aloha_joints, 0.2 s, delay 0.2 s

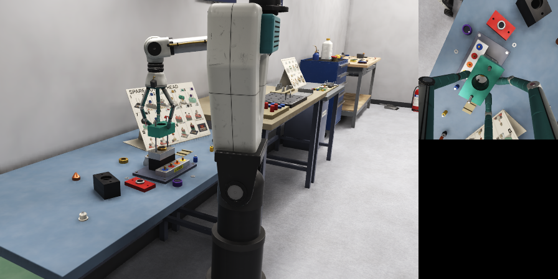R joints 62 89 -69 110 86 -84 35, 425 -555 184, -2 0 -100, 97 -23 -2, 51, tips 0 -50 199, 17 13 198, -21 13 198. Torso joints 424. Base. Camera -113 733 548, 24 -93 -29, -97 -26 3
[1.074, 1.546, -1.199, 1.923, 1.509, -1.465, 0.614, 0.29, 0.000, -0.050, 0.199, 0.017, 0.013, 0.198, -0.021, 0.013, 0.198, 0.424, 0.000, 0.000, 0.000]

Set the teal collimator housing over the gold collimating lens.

[0.988, 1.515, -1.253, 1.891, 1.448, -1.337, 0.621, 0.20, 0.000, -0.021, 0.195, 0.014, -0.007, 0.193, -0.019, -0.005, 0.195, 0.424, 0.000, 0.000, 0.000]
